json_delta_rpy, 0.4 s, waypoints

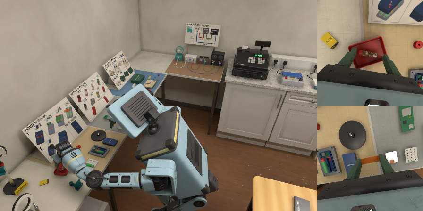R 504 -284 955, 34 -7 -94, -18 -98 1, 51. L 740 94 915, 37 -17 -91, -43 -90 -1, 77. Camera -39 993 2084, 12 -81 -58, -99 -14 -1

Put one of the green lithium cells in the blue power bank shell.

{"right": {"position": {"x": -0.1, "y": 0.2, "z": 0.0}, "grip": 0.40}, "left": {"position": {"x": -33.0, "y": -9.3, "z": 18.4}, "rotation": {"roll": 0.7, "pitch": 0.6, "yaw": -15.7}, "grip": 0.69}}
